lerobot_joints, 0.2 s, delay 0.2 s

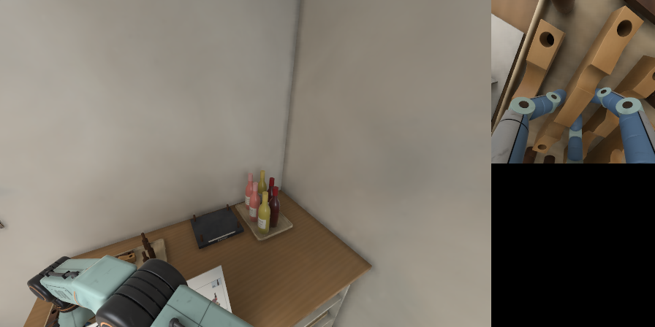R joints -42 66 47 -3 64 42, 504 466 40, 0 0 -100, 100 2 0, 30, tips 0 -17 148, 20 16 149, -20 16 149. Torso joints 320. Base. Camera 50 168 743, 80 -41 -44, -45 -89 0
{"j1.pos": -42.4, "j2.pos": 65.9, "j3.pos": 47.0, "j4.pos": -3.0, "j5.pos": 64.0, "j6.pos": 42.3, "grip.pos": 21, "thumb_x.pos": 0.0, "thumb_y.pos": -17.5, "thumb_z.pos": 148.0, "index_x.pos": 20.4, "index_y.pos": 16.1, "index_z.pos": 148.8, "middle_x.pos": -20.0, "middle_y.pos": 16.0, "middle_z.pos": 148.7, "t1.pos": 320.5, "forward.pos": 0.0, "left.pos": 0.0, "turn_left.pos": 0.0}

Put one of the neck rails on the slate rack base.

{"j1.pos": -42.3, "j2.pos": 62.6, "j3.pos": 47.8, "j4.pos": -2.9, "j5.pos": 66.6, "j6.pos": 42.1, "grip.pos": 11, "thumb_x.pos": 0.0, "thumb_y.pos": 9.6, "thumb_z.pos": 133.1, "index_x.pos": 10.0, "index_y.pos": -5.1, "index_z.pos": 140.9, "middle_x.pos": -9.2, "middle_y.pos": -5.9, "middle_z.pos": 139.9, "t1.pos": 320.5, "forward.pos": 0.0, "left.pos": -0.3, "turn_left.pos": 0.0}
